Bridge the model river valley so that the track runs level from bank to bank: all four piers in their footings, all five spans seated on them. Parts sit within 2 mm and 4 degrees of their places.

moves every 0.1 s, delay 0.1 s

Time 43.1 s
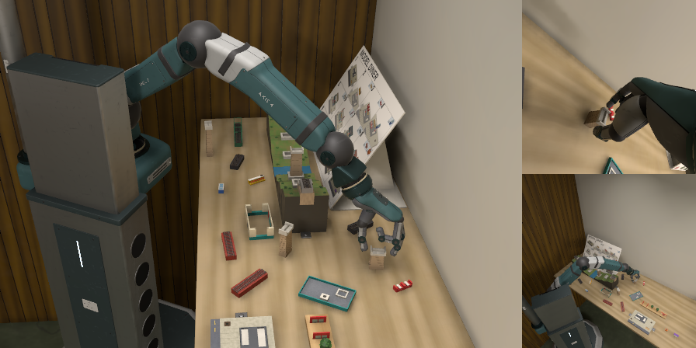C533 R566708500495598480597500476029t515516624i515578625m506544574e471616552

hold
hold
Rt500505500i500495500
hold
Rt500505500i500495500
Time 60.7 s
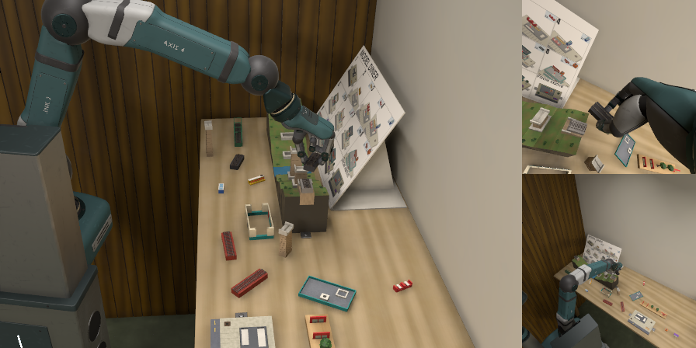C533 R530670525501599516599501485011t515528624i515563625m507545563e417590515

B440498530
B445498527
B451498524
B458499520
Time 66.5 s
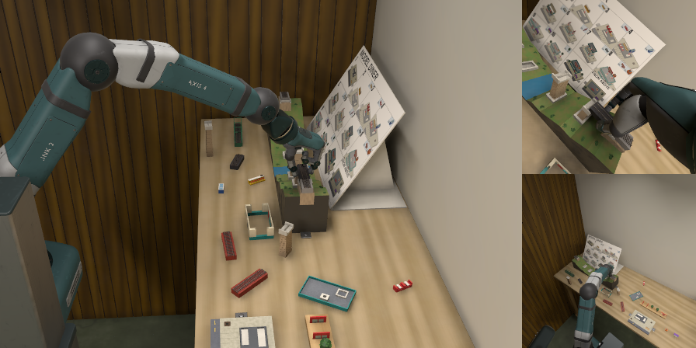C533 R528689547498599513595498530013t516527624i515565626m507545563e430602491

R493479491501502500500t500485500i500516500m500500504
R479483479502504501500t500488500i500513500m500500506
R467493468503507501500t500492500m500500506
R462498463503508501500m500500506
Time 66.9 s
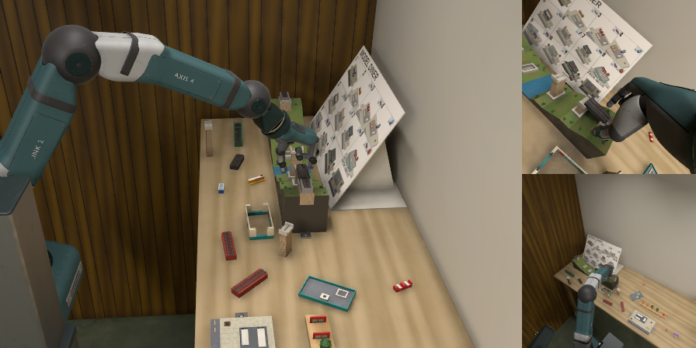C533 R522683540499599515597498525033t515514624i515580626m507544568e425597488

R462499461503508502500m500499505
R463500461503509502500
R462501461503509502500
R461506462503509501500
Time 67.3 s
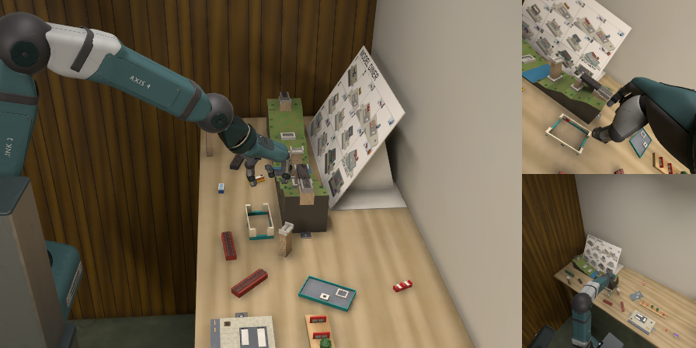C533 R505683524500598521599498512034t515513624i515581626m507543573e409589478

R462514463503509501500
R466527471503508502500m500500501
R472537480502506502500
R482544492501502501500
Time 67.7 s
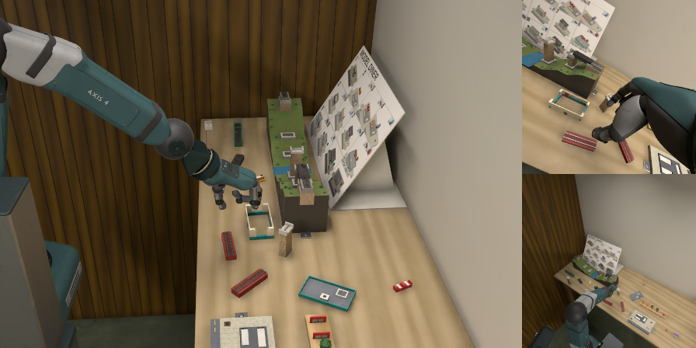C533 R490691510501597526600499500034t515513624i515581626m507543574e395586472

R489544501
R495536506500499501500
R499526506500499500500
R500514504500499500500
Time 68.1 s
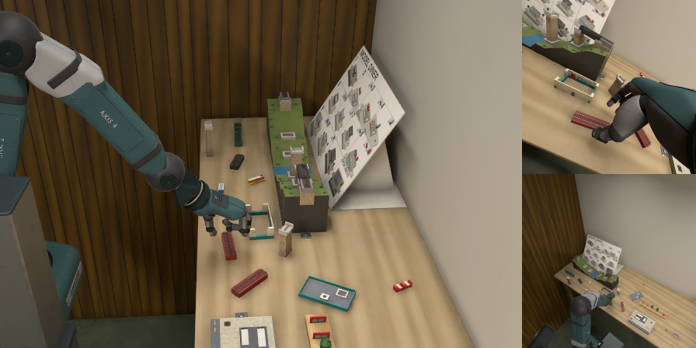C533 R486708511500596526600500500034t515513624i515581626m507543574e405588475

hold
hold
hold
hold
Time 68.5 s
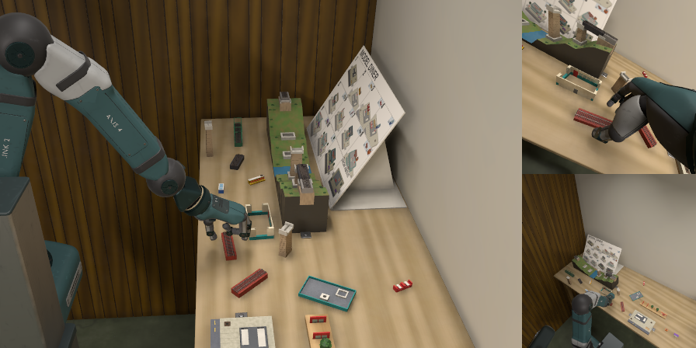C533 R486710511500596526600500500034t515513624i515581626m507543574e408589477

R500510503501500500500t500505500i500495500
R500519506
R500519506t500505500i500495500
R499513504i500497500
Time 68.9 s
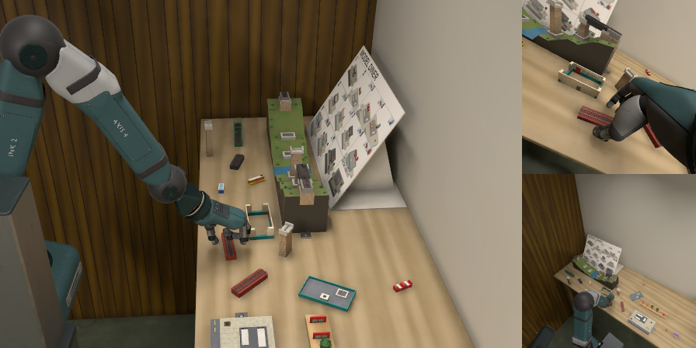C533 R486715513500596527600500501028t515517625i515577626m507543574e412590479

R499506501500500500500t500507499i501493499m500500498
Rt499501500i500497500m499500500
R500500500i500501500
Rt500498500m500500501
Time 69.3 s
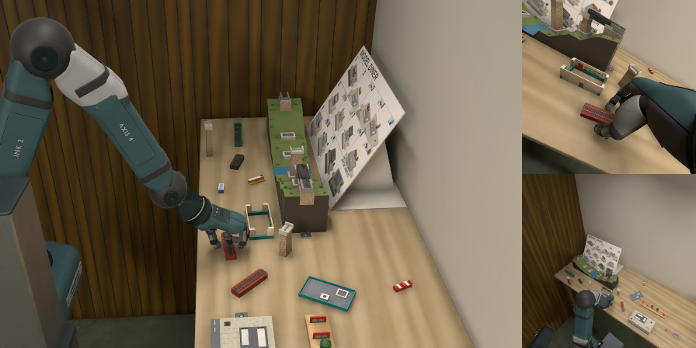C533 R486718513500596527600500501023t515520624i515572626m506543574e416592480

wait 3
Rt500505500i500494500
hold
Ri500494500
Rt500504500i500494500
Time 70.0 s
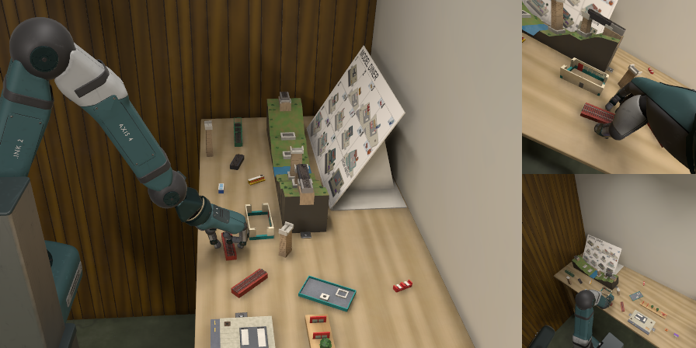C533 R485718513500596527600500501019t515523624i515571626m506543574e416592480

Rt500503500i500494500
Rt500503500i500494500
Rt500504500i500494500
Rt500501500i500498499
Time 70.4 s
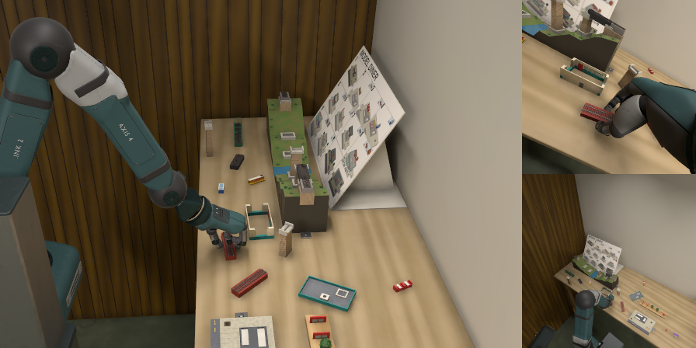C533 R485718513500596527600500501013t515526624i515564626m506543574e416592480

Rt500503499i501495498
Rt500507498i501492497m500500497
Rt501511497i502490497
R500499500m500500497
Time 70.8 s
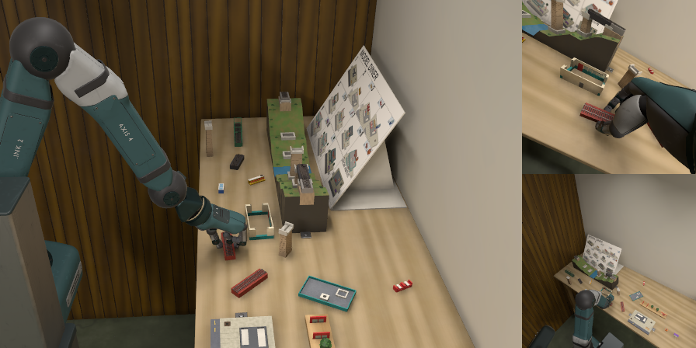C533 R485718513500596527600500501012t515526624i516562625m506543574e416592480

R500491500m500500497
R500479500m500500497
R500465501m500500497
R501454504501500500500
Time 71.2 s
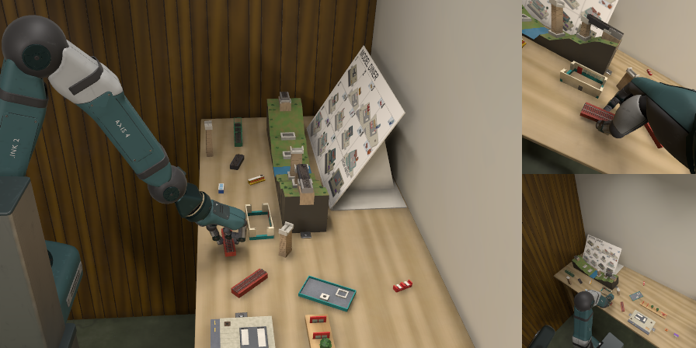C533 R485711513500596527600500501010t516527624i516562625m507544569e408589477

R506449510m500500497
R513449516501499500500
R520455524502499500500
R526464531503499500500m500500497
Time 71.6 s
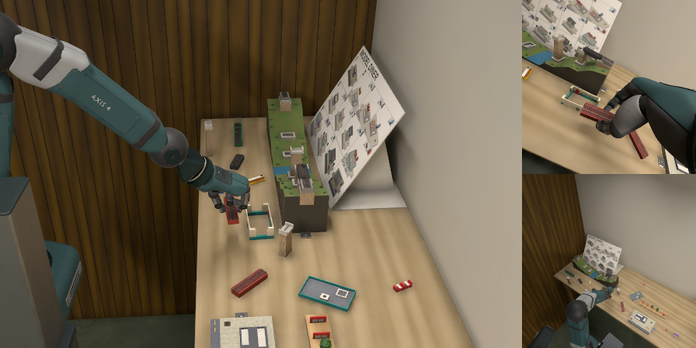C533 R488692517500596529600500501010t516527624i516562625m507544566e397586473

R531476537504500500500
R534486541505500500500
R535494542505500500500m500501499
R534499542505501500500
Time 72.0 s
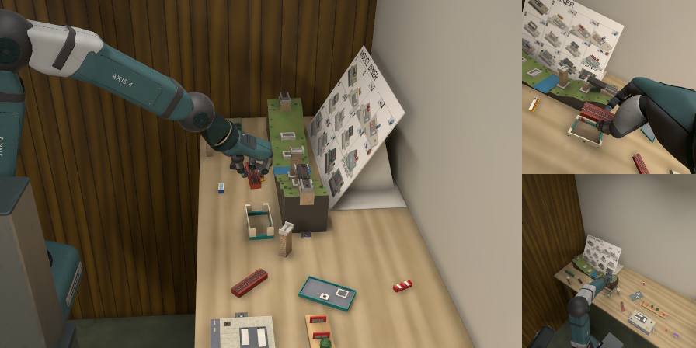C533 R501681533499594534600500502010t516527624i516562625m507544564e404588478

R534501543505501500500
R534501543505501500500
R532500541505501500500
R531501537505502500500
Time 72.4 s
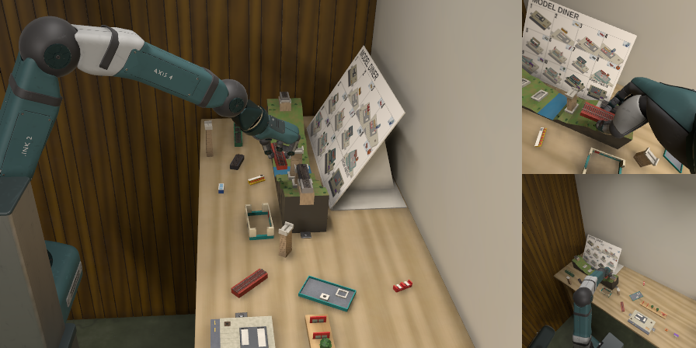C533 R515680551498592540600502501011t516528624i516562625m507545563e419594487

R524504529504502499500
R515509518503501499500
R507510509
R502507503
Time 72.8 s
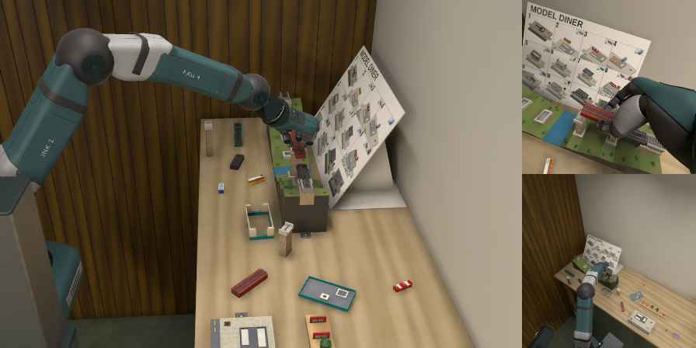C533 R526682564498589545600502500011t516528624i516562625m507545563e428602495

R500504501
hold
hold
hold
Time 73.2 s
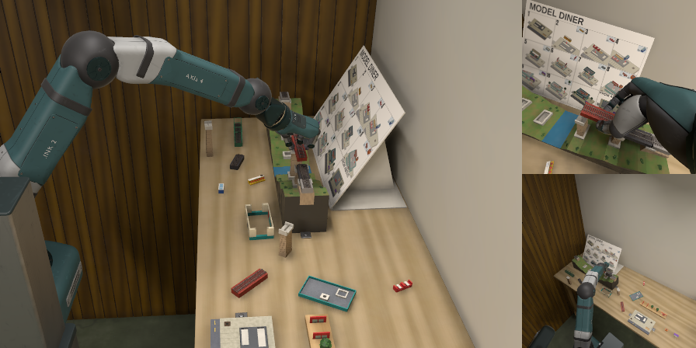C533 R526684565499589546600502500011t516528624i516562625m507545563e429603496

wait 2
R500501499501502501500
R501503499503505502500
R501504499504505503500
R500504499
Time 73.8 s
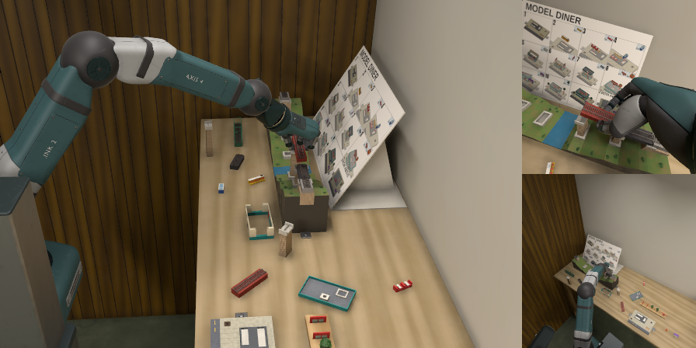C533 R526685565499587548600504496011t516528624i516562625m507545563e430603496

R499504499
R499504500t502509498i500491498
R500505500
R501506500
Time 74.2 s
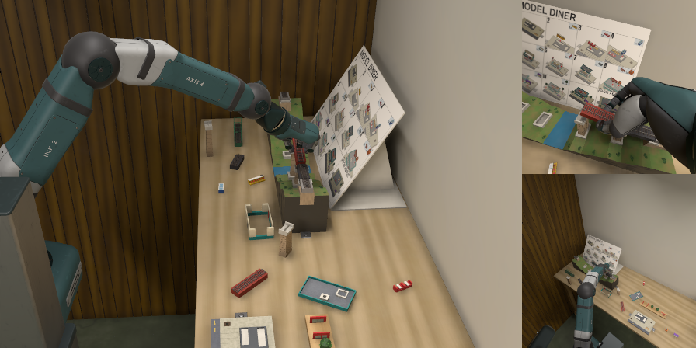C533 R526686565498587549600505494011t516528624i516562625m507545563e430603496

R500506500
R500506500
R500505500
R500504500
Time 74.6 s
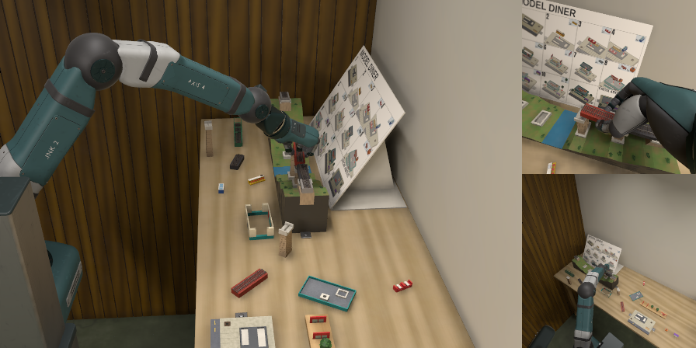C533 R526689565498587549600505494011t517528624i515562626m507545563e431604496

hold
hold
Rt498509498
hold
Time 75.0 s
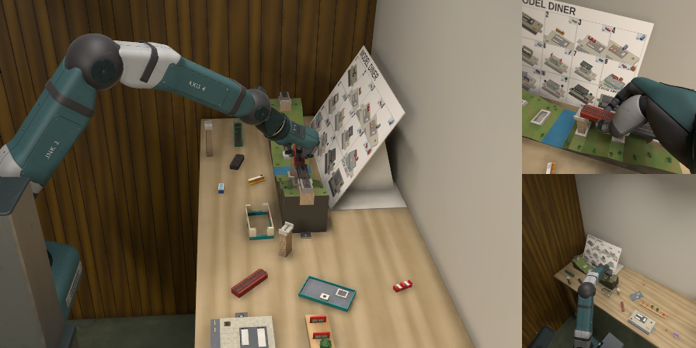C533 R526689565498587549600505494011t518528624i515562626m507545563e431604496

hold
R500501500499499499500
R501500500498497498500
R501499500496495497500
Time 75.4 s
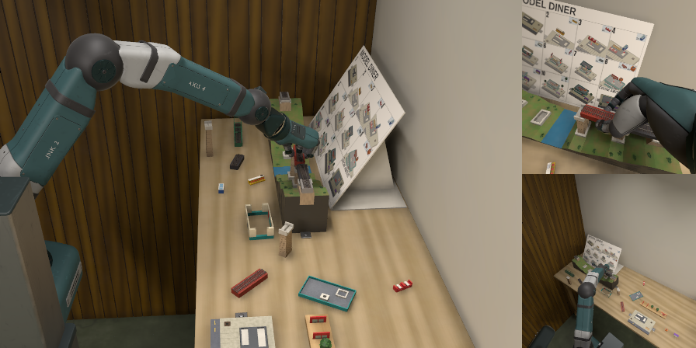C533 R526689565499587549600504495011t517528624i515562626m507545563e431604496

R501500501496495497500i502490497
R501500501497496498500
hold
R500501500
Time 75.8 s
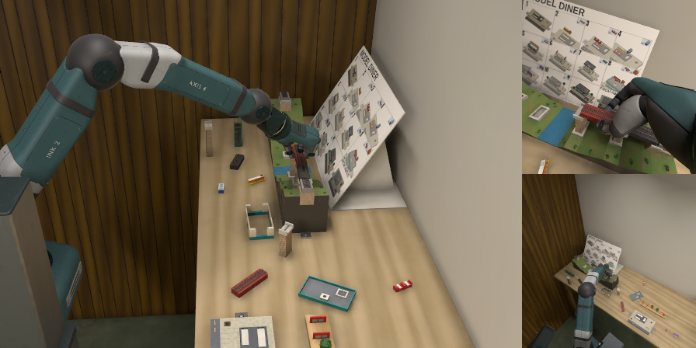C533 R527690565499590544600501501011t516528624i516562626m507545563e431604497

R500502500
hold
hold
hold
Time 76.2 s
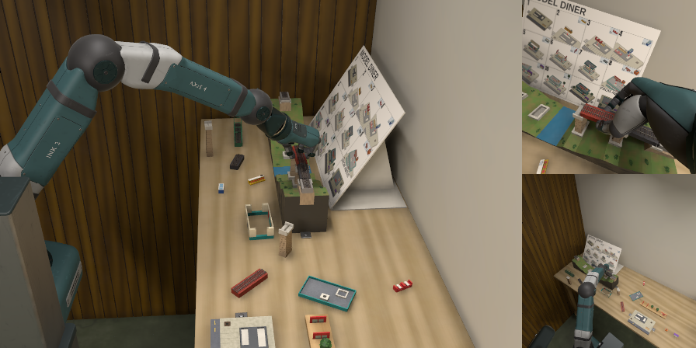C533 R527690565499590544600500502011t516527624i516562625m507545563e431604497

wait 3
R500500500t500505499i501495499
R500499500t500501500i500499500
R500498500t500498500i500502500
R500496500t500496500i500504500
R499487502499498499500t500491500i500512500m500500502
R496479505498496498500t499485500i499517500m500500504
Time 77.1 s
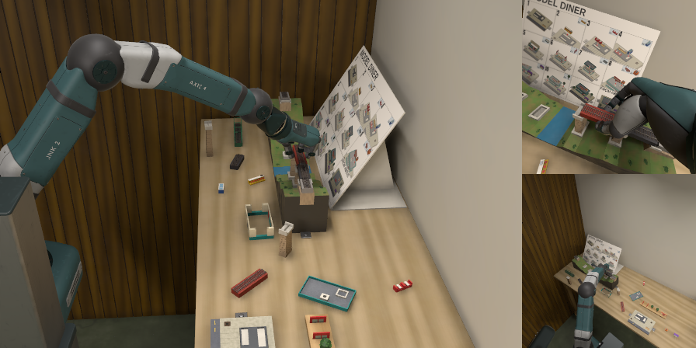C533 R527689565499590544600500502014t516525624i516564626m507545563e431604497

R487484510496492497500t499490500m500498507
R480493516493487495500m500499508
R477498519492485494500
R476500520492485494500m499501504
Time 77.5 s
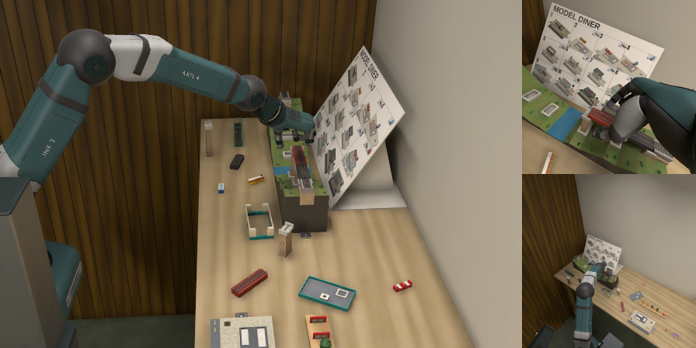C533 R522683568499592538599496514034t515513624i515580626m507543570e427602496

R476499519492485494500
R475499519492485494500i500499500
R475500519492485494500m500500501
R475500520493485494500
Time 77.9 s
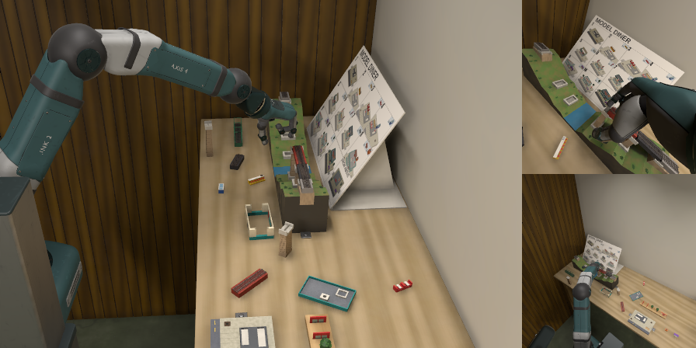C533 R512683576500596527592490537035t515513624i515581626m506544574e423600498

R475499521493485494500
R475498521493484493500
R475499520493484493500
R475500520493485493500
